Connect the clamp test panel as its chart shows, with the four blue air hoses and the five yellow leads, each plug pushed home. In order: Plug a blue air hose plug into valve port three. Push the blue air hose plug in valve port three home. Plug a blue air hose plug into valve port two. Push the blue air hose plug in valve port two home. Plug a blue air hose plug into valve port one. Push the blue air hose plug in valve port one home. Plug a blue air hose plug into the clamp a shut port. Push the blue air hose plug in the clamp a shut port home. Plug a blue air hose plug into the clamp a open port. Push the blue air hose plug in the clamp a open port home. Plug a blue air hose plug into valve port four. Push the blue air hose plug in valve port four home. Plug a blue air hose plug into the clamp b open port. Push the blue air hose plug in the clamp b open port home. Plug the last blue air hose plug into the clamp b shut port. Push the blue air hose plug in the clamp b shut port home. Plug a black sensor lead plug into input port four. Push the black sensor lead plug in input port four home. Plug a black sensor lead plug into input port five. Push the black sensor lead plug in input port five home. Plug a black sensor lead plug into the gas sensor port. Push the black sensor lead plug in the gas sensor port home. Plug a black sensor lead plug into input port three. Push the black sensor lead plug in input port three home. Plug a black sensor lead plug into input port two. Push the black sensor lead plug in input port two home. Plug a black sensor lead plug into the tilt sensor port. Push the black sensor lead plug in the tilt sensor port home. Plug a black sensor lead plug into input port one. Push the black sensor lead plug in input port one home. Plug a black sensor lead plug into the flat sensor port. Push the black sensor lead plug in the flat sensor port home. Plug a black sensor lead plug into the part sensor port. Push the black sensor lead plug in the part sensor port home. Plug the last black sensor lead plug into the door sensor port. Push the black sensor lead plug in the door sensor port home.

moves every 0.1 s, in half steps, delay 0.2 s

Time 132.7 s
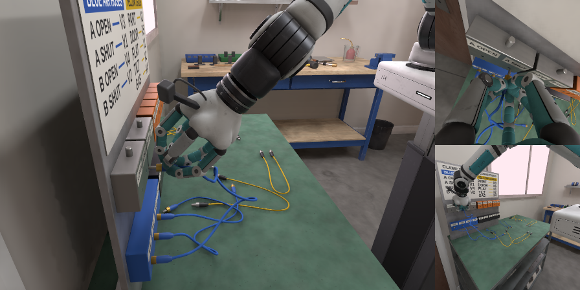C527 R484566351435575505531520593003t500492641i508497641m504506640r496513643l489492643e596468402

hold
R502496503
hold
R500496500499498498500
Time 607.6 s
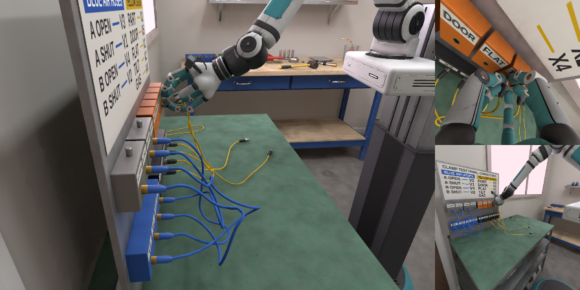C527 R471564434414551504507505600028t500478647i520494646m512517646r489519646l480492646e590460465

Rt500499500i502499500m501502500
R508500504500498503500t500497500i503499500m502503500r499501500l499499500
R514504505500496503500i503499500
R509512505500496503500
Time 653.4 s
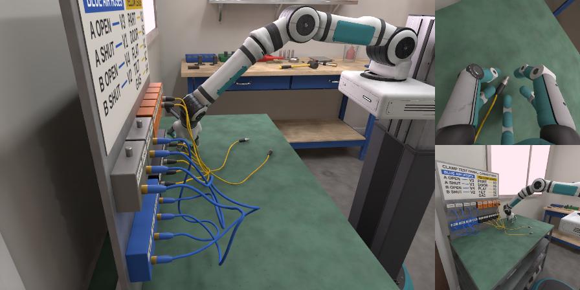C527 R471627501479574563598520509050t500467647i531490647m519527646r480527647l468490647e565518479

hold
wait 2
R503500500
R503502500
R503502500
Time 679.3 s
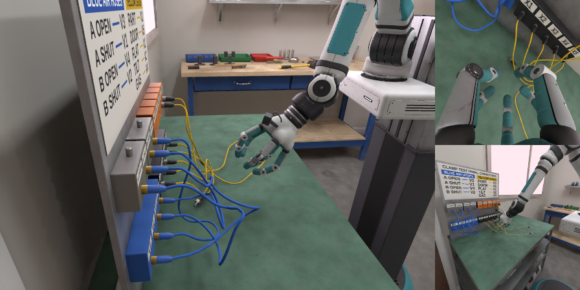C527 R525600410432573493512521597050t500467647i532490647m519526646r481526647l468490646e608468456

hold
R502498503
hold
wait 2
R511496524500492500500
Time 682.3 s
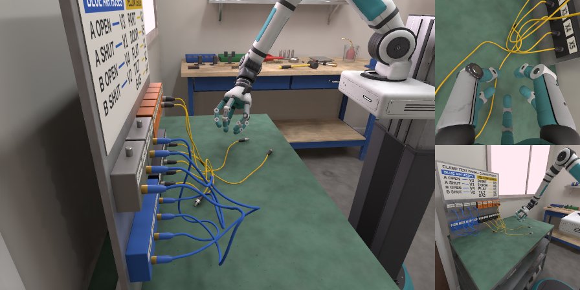C527 R514603479468574441428521566050t500467647i532490647m519526646r481526647l468490646e589471507

hold
hold
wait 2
R499498483498506501500t500502500i498500500m499499500r501498500l501500500
R499498463495514504500t500505500i495501500m497496500r503496500l504501500
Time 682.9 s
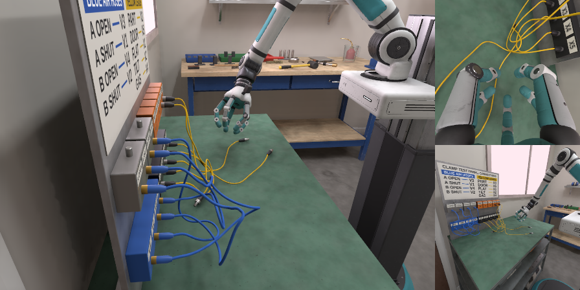C527 R514603478468574441428521566050t500467647i532490647m519526646r481526647l468490646e589471507

R499502453495520507500
R495506451493522508500t500505500i495502500m497496500r503496500l504502500
R492510448493524508500t500504500i495502500m497496500r503497500l504502500
R490514445493528508500l504502500
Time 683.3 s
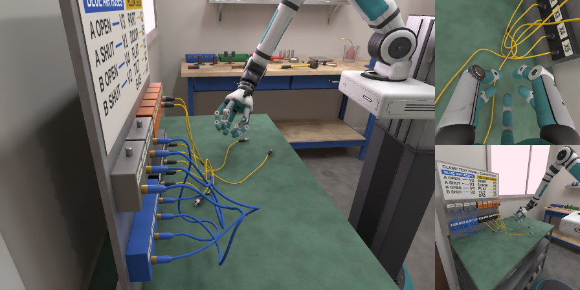C527 R513603470459571443435521573042t500471646i528491647m517523646r483523647l471490646e590470503

R488516449492528509500t500506498i491503496m495493497r506492496l508503497
R484516454492526509500t500501500i499500500m499499500r500499500l501500500
R482520464495524509500l501500500
R481522469495522509500
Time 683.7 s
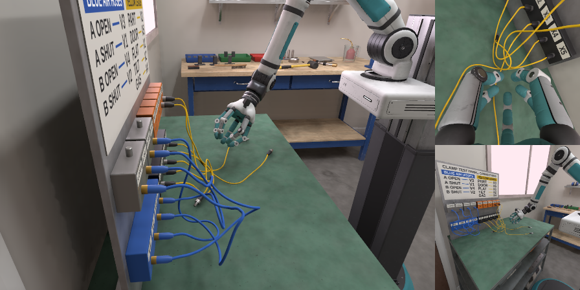C527 R509606459445565448449522583030t500477646i521493645m513518645r487518645l477493645e587472495

R480526475495518507500
R478526479495514504500
R480524485497512502500
R484520490498508504500
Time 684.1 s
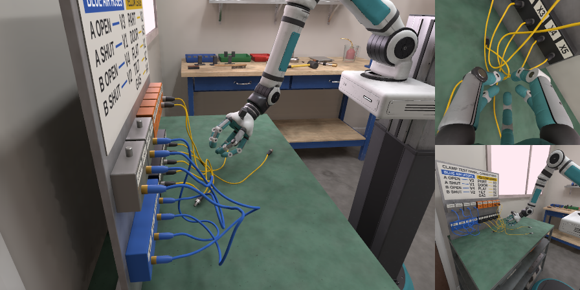C527 R504612452434561455461523589033t500475646i523492647m514519646r485520647l477493646e583478487

R491512495
R497502500498502501500
hold
R504498502
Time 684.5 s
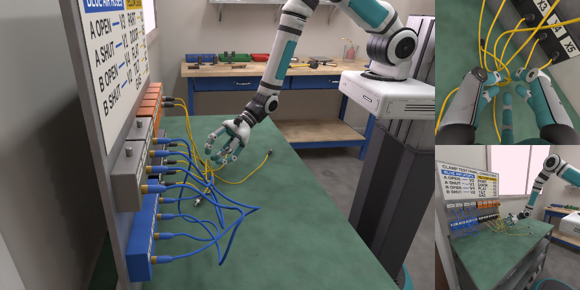C527 R501616450431559458464524590033t500475646i523492647m514520646r485520647l477493646e579483483

hold
hold
hold
R495502497
R488508491
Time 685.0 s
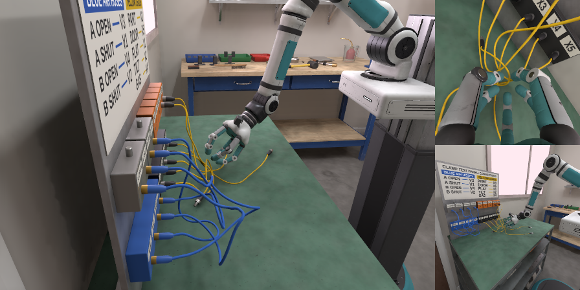C527 R501616450431559458465524591033t500475646i523492647m514520646r485520647l477493646e579483483

R485512491
R487512493
R489508493
R493504495501500502500
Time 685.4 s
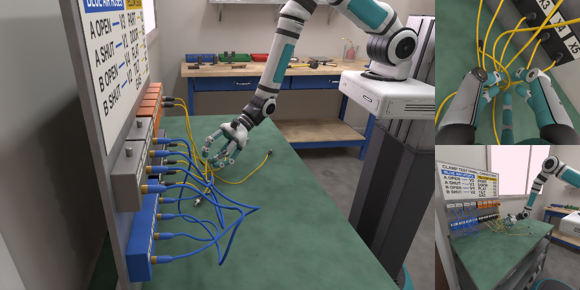C527 R498619448431559458465524591033t500475646i523492647m514520646r485520647l477493646e578486482

R496502498
R497500500
hold
hold
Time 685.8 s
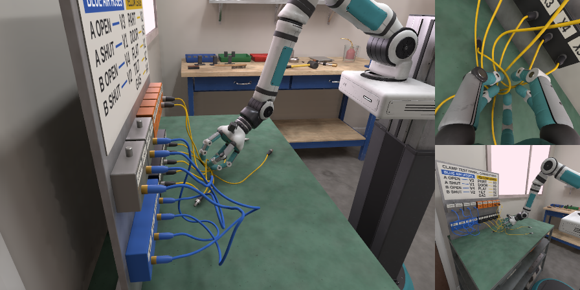C527 R496620447431559458465523591033t500475646i523492647m514520646r485520647l477493646e576488481

Rt500501500i498501500m499499500r501499500
Rt500505500i495502500m497496500r503496500l504501501
hold
Rt500505500i495502500m497496500r503496500l504501500
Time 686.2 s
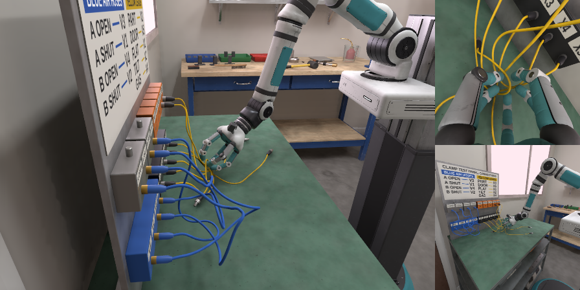C527 R496620447431559458465523591032t500476646i523493647m514519646r485520647l477493646e576488481

Rt500505500i495502500m497496500r503496500l506502500
Rt500505500i495502500m497496500r503496500l506502500
Rt500505500i494502500m497496500r504496500
Rt500505500i494502500m497496500r504495500l506502500
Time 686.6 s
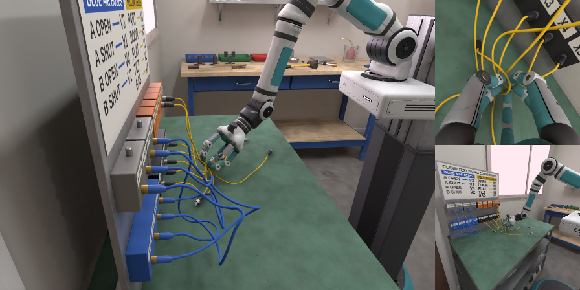C527 R496620447431559458465523591020t500482647i517495647m511515647r489515647l482494647e576488481

Rt500505500i494502500m497496500r504495500l506502500
Rt500505500i494502499m497495500r504495499l506502499
Rt500505500i493502501m497495500r504494499l507502499
Rt500506500i492502501m496494500r504494501l508502501
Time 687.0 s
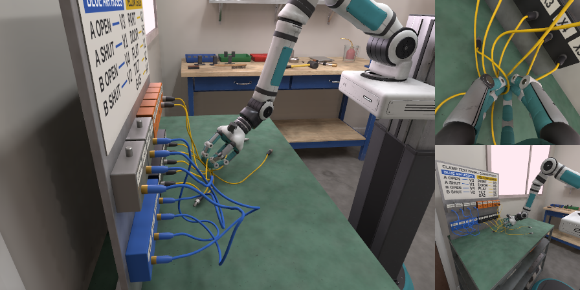C527 R496620447431559458465523591009t500488647i511497648m508511647r493510648l488496648e576488481

Rt500507499i491503499m495493501r505493501l508502501
Rt500508498i490503497m494492499r506492499l510503499
Rt500510499m494491497l511503496
Rt500512496i487504494m492488493r508488493l514505493
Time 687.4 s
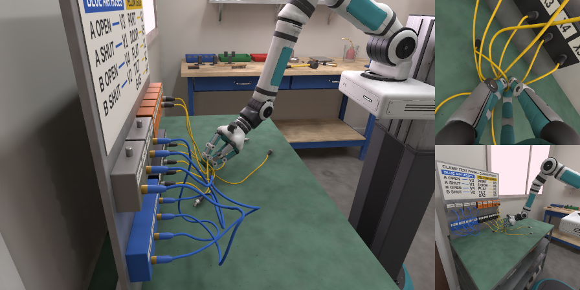C527 R496620447431559458465523591005t500491649i509497651m507509651r493509651l489497652e576488481

Rt500520487i469510482m481474482r519474482l531510481
Rt500529477i456514466m473462467r527463467l545514466
Rt500531474i452515460m471459460r530460460l549515460
Rt500530476i453515460
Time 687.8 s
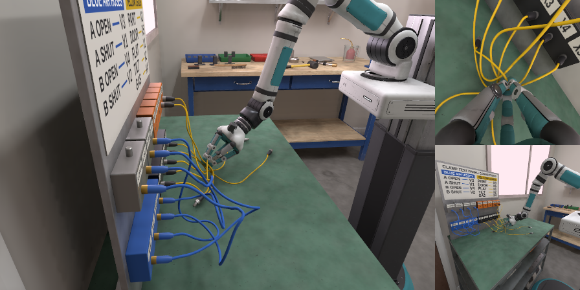C527 R496620447431559458465523591000t500494649i509498651m505508651r494507651l490497652e576488481

R504498502
R505492503
R509484505
R513478507
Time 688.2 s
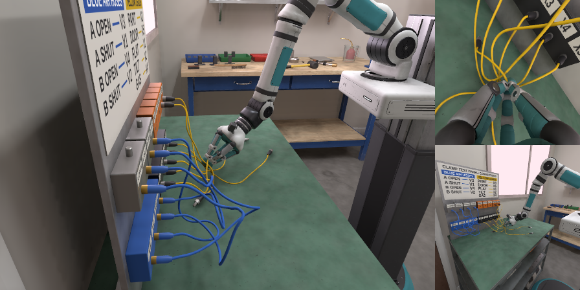C527 R497620447431559458465523591000t500495648i508498651m504507651r495506651l491497651e576488481

R515478509
R511482507
R508488507
R504492505
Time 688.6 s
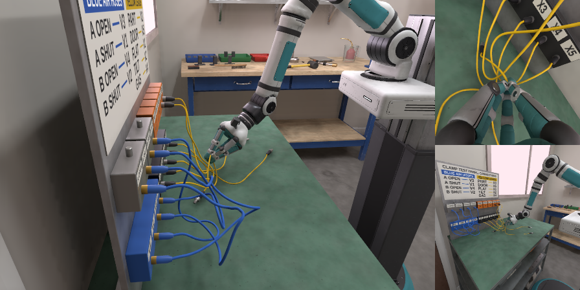C527 R499616448431559458465523591000t500495648i508498651m504507651r495506651l491497651e579484482

hold
hold
hold
hold
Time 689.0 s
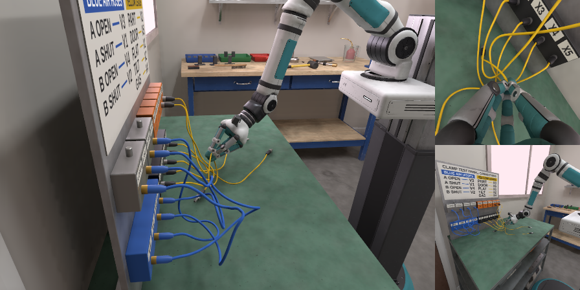C527 R499615448431559458465523591000t500495648i508498651m504507651r495506651l491497651e580483482

hold
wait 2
R515496506
R530496509
R538494513
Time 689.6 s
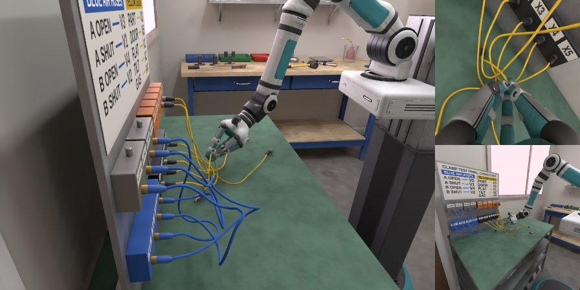C527 R499615448431559458465523591000t500495648i508498651m504507651r495506651l491497651e579483482

R541492514
R544490511
R546488510
R546482507
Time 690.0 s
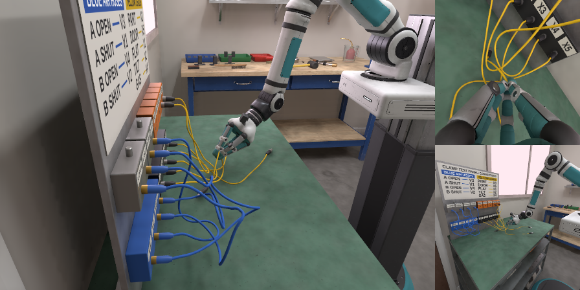C527 R506614450431559458465523591000t500495648i508498651m504507651r495506651l491497651e581480483

R547478501
R545468495
R541462491
R534458491
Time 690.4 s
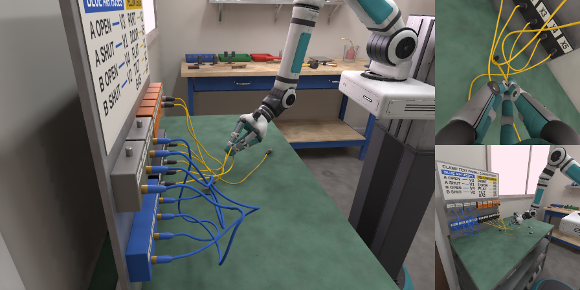C527 R516611451431559458465523591000t500495648i508498651m504507651r495506651l491497651e586475483

R527458492
R517458492
R511460491
R508464494
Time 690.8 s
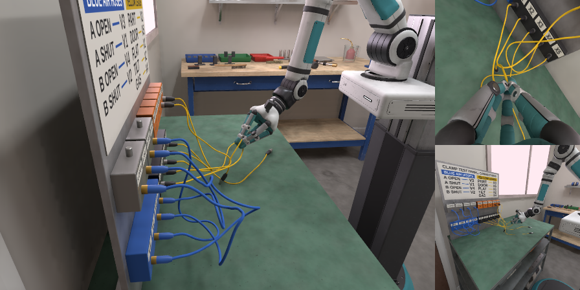C527 R523602449431559458465523591000t500495648i508498651m504507651r495506651l491497651e594467483

R506470495
R503482498
R500490500
hold
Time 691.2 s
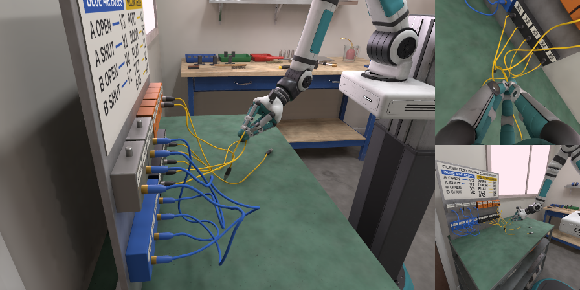C527 R525595448431559458465523591000t500495648i508498651m504507651r495506651l491497651e601462483

hold
hold
hold
hold
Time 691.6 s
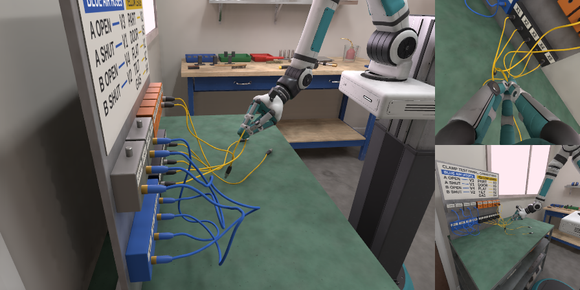C527 R525594447431559458465523591000t500495648i508498651m504507651r495506651l491497651e602461483

hold
hold
hold
hold
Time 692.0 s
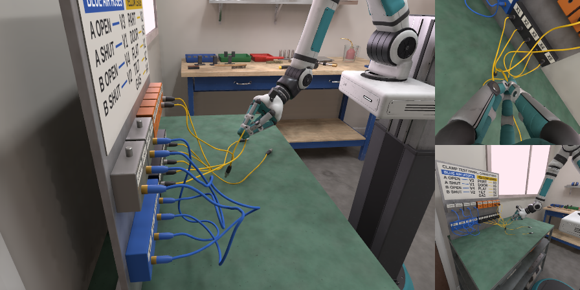C527 R525594447431559458465523591000t500495648i508498651m504507651r495506651l491497651e602461483

hold
hold
hold
hold
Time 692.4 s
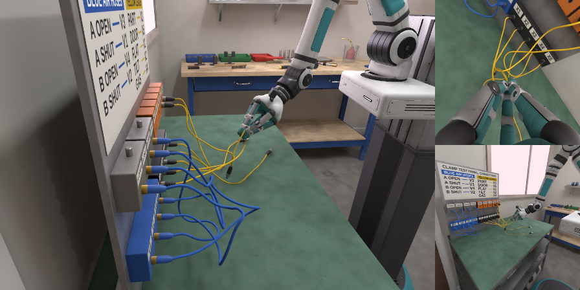C527 R525594447431559458465523591000t500495648i508498651m504507651r495506651l491497651e602461483

hold
hold
hold
hold
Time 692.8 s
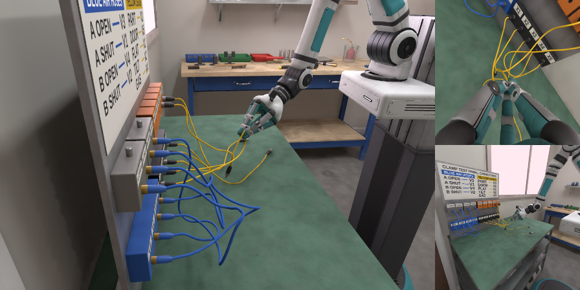C527 R525594447431559458465523591000t500495648i508498651m504507651r495506651l491497651e602461483

hold
hold
hold
hold
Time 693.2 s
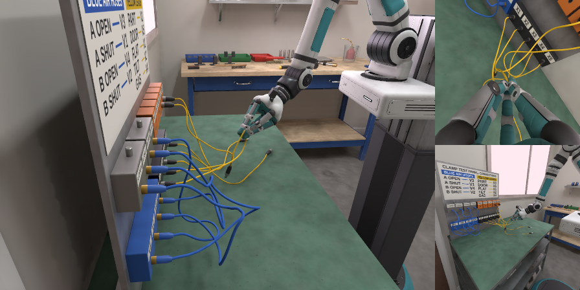C527 R525594447431559458465523591000t500495648i508498651m504507651r495506651l491497651e602461483

hold
hold
R500484500500502497500
R497468500500504497500
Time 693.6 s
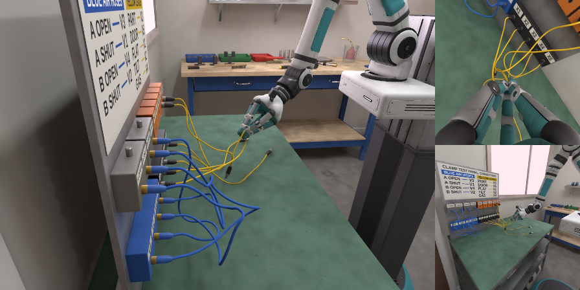C527 R525594447431559458465523591000t500495648i508498651m504507651r495506651l491497651e602461483

R495458497502504496500
R495454494503504495500
R493448491502504493500
R493444491502506493500
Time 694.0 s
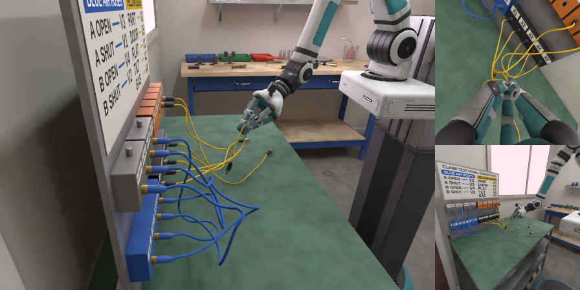C527 R524589447431561460467523592000t500495648i508498651m504507651r495506651l491497651e608458484

R490442487502506493500
R488442484502506493500
R486444483503504495500
R487444480503504495500
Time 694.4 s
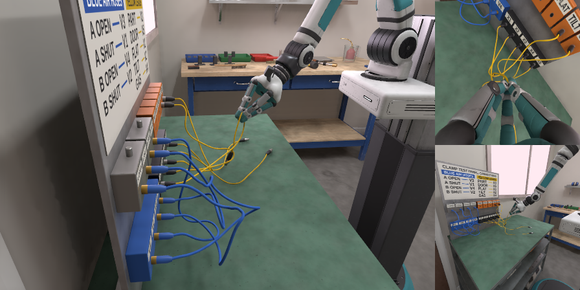C527 R522579445433564464472523593000t500495648i508499651m504507651r495506651l491497651e618453486

R488446479502506493500
R489448476501506494500
R487454477502504496500
R486458478502504496500
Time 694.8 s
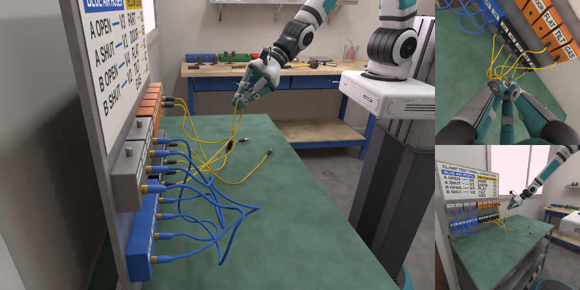C527 R519566439435569468477522595000t500495648i508499651m504507651r495506651l491497651e626450487

R488464481
R493472485500502497500
R498482491
hold
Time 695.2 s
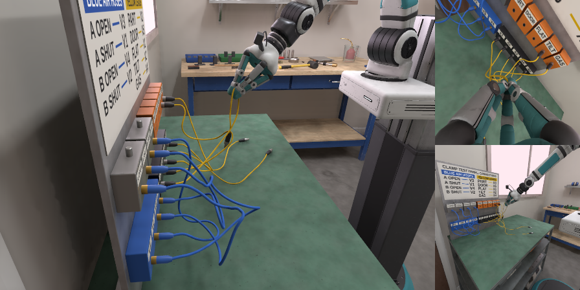C527 R516557434436571471480521596000t500495648i508499651m504507651r495506651l491497651e628450487

hold
hold
hold
hold
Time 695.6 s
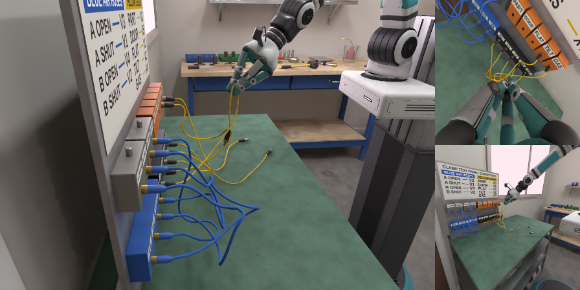C527 R515555433437572472481521596000t500495648i508499651m504507651r495506651l491497651e629450486

hold
hold
hold
hold
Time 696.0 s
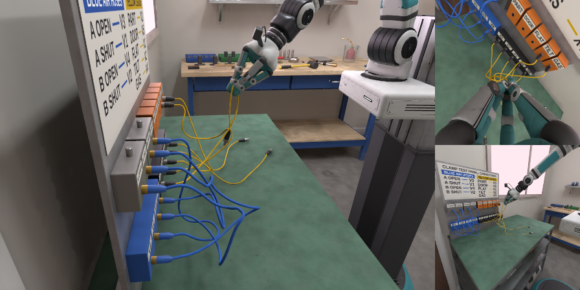C527 R515555433436572472481521596000t500495648i508499651m504507651r495506651l491497651e629450486

hold
R487496500502500499500
R470496498
R459500496500500497500
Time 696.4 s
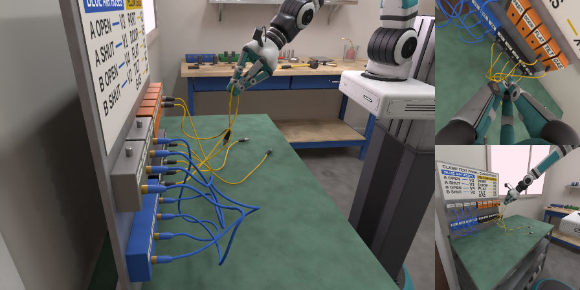C527 R515555433436572472481521596000t500495648i508499651m504507651r495506651l491497651e629450486

R458500498500500497500
R462500497500500497500
R472500497500500497500
R484498500
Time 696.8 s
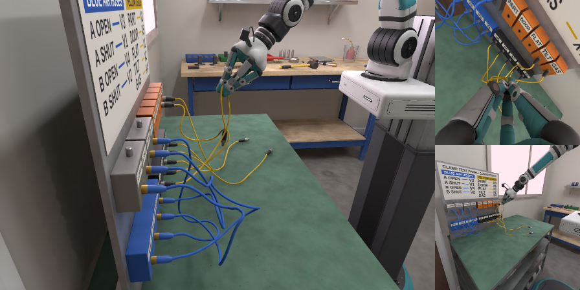C527 R507556431438573472482521596000t500495648i508499651m504507651r495506651l491497651e622452484

hold
R500496503
hold
hold
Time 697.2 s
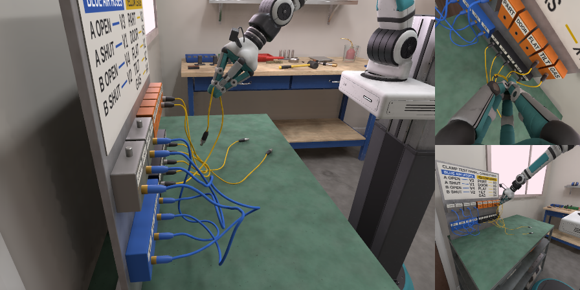C527 R503556431439574473482521596000t500495648i508499651m504507651r495506651l491497651e619453483

hold
hold
hold
hold
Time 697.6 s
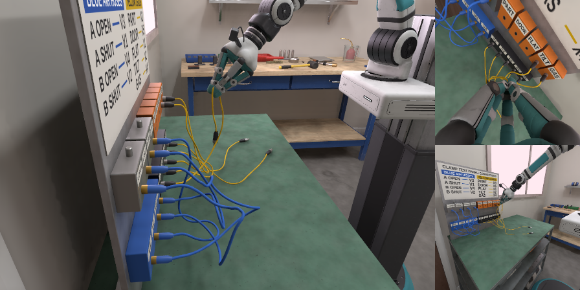C527 R502556431439574473482521596000t500495648i508499651m504507651r495506651l491497651e619453483

hold
hold
hold
hold
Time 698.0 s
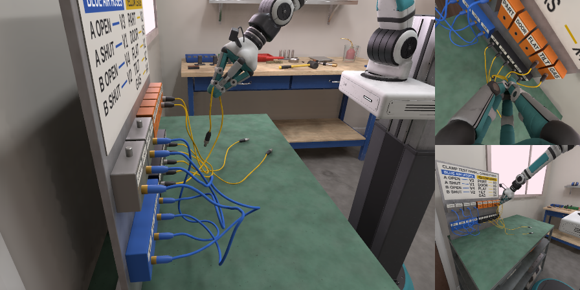C527 R502556431439574473482521596000t500495648i508499651m504507651r495506651l491497651e619453483

hold
hold
hold
hold
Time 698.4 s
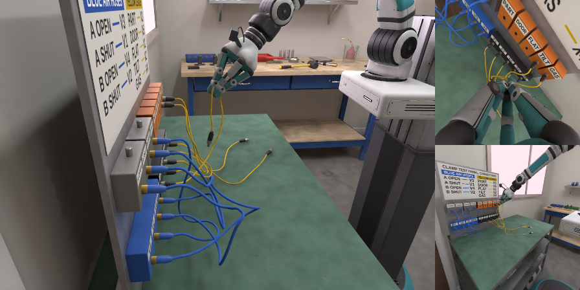C527 R502556431439574473482521596000t500495648i508499651m504507651r495506651l491497651e619453483

hold
hold
hold
hold
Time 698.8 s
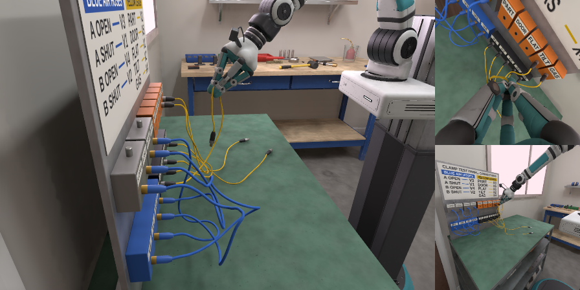C527 R502556431439574473482521596000t500495648i508499651m504507651r495506651l491497651e619453483

hold
hold
hold
hold
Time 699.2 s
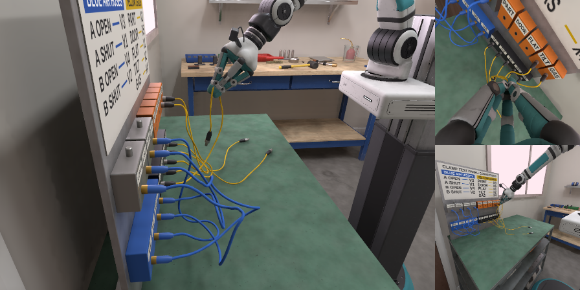C527 R502556431439574473482521596000t500495648i508499651m504507651r495506651l491497651e619453483

hold
hold
hold
hold
